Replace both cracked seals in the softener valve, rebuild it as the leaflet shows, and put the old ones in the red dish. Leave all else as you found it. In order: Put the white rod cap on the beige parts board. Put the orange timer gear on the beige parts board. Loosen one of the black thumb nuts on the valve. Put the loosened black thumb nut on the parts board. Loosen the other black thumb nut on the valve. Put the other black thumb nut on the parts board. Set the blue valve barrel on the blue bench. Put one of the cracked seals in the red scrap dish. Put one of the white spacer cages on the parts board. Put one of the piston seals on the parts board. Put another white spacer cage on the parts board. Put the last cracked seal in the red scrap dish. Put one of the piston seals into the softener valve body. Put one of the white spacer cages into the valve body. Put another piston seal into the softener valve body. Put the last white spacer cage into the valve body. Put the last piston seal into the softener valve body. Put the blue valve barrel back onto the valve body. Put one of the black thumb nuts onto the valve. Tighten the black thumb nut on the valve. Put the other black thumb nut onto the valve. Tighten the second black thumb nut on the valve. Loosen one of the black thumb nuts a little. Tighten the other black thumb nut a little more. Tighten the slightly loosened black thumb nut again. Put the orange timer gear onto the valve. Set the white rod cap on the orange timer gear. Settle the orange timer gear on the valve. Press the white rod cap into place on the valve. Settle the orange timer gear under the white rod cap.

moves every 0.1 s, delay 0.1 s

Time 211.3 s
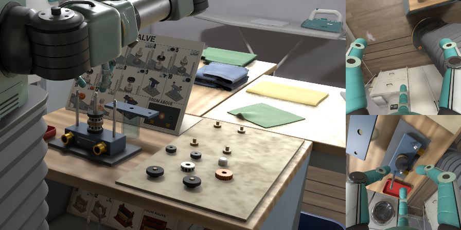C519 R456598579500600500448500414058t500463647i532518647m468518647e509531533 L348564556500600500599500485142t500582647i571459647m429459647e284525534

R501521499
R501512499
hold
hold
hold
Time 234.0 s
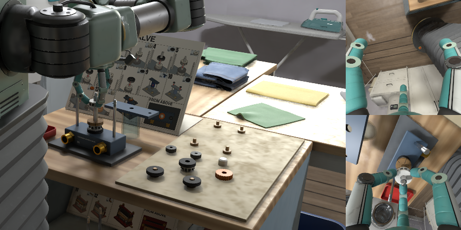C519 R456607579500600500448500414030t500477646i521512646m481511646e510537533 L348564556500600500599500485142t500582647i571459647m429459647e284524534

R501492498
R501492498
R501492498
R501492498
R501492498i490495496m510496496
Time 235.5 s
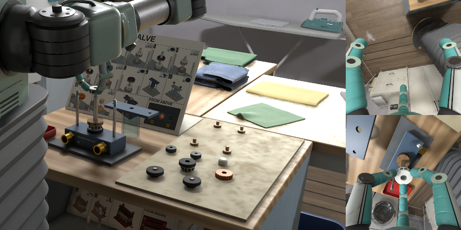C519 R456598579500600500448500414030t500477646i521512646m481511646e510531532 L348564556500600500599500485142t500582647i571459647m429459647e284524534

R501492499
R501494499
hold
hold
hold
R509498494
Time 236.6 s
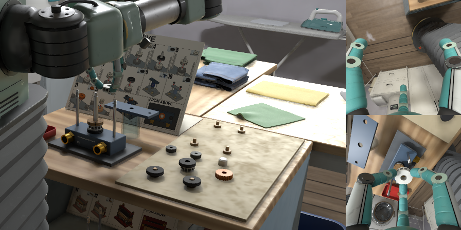C519 R470595572500600500448500414030t500477646i521512646m481511646e521530523 L348564556500600500599500485142t500582647i571459647m429459647e284524534

R543501475
R540505477
R536512480
R533519482
R529528484
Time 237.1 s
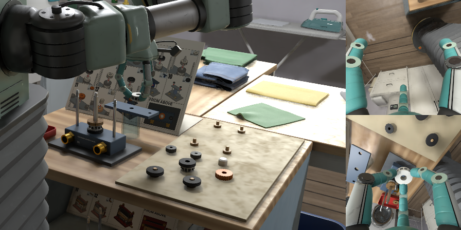C519 R488599564500600500448500414030t500477646i521512646m481511646e533532509 L348564556500600500599500485142t500582647i571459647m429459647e284524534

R526534485
R522540486
R519542488
R516544490e504520494
R512545493
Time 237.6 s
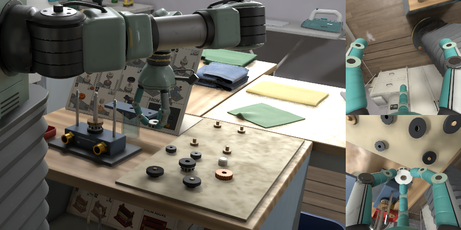C519 R499617559500600500448500414030t500477646i521512646m481511646e538542502 L349564556500600500599500485142t500582647i571459647m429459647e284524534

R507543496
R503539498
R500531500
R499521500
R499511500
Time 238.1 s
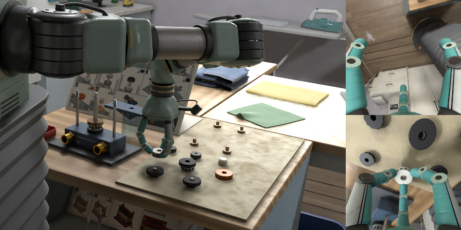C519 R501633558500600500448500414030t500477646i521512646m481511646e537550503 L349564556500600500599500485142t500582647i571459647m429459647e284524534

Ri489496496m509495497
hold
hold
hold
hold
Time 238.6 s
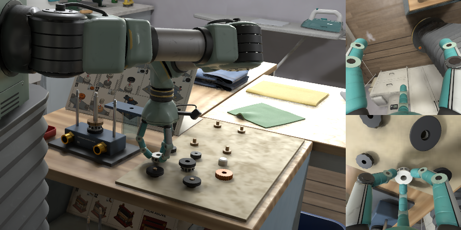C519 R500635558500600500448500414030t500477646i521513646m481511647e537550503 L348564556500600500599500485142t500582647i571459647m429459647e284524534

hold
R499498499
Ri490494496m510496495
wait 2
R499499499
R499501499
hold
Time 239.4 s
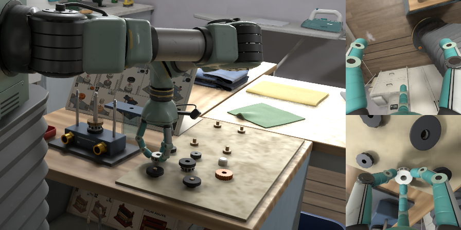C519 R500635558500600500448500414030t500477646i521512646m481511646e537551503 L348564556500600500599500485142t500582647i571459647m429459647e284524534

R500502499
R500502499
R500502499
R500502499
R500502499
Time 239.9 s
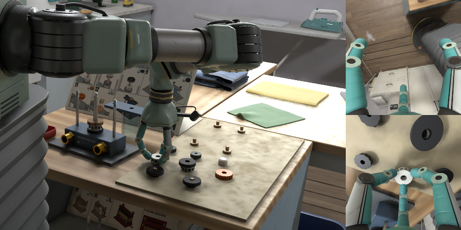C519 R500636558500600500448500414030t500477646i521512646m481511646e537551504 L349564556500600500599500485142t500582647i571459647m429459647e284524534

R499502499
R499502499
R500499499
Rt500508497i488493494m512495495
hold
R499499499
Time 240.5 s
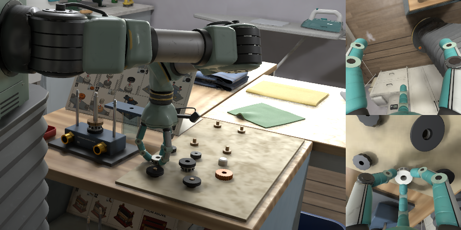C519 R500637558500600500448500414030t500477646i521512646m481511646e537552504 L348564556500600500599500485142t500582647i571459647m429459647e284524534

Ri488494495
hold
Rm511495496
Rt500504499i494497498m505498498
Rt500499500i501500500m500500499
Rt500498500i501501500m499501500
Rt500497500i502501500m498501500
Rt500496500i503502500m497502500
Rt500496500i504503500m494503500
Rt500496500i503502500m495503500
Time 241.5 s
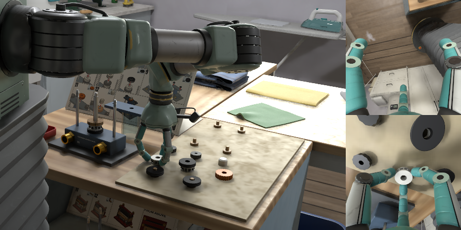C519 R500637558500600500448500414038t500473646i525514646m478513646e537552504 L348564556500600500599500485142t500582647i571459647m429459647e284524534

hold
Rm498501500
hold
hold
R500488499
R500477499
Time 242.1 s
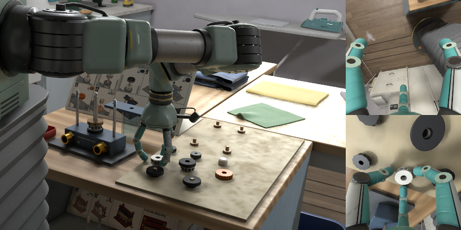C519 R500636558500600500448500414046t500469646i527515646m473515646e537551504 L349564556500600500599500485142t500582647i571459647m429459647e284524534

R499463499
R498456499
R496450500
R494449501t500497500i502501500m498501500
R491450503
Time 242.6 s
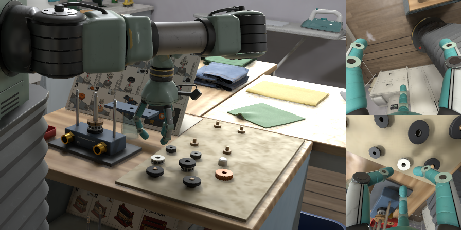C519 R499617559500600501448501414047t500469646i527515646m473516646e538542502 L349564556500600500599500485142t500582647i571459647m429459647e284524534

R488451504t500496500i504502500m496502500
R484454507
R481456509t500497500i503502500m497502500
R477463512
R472470514
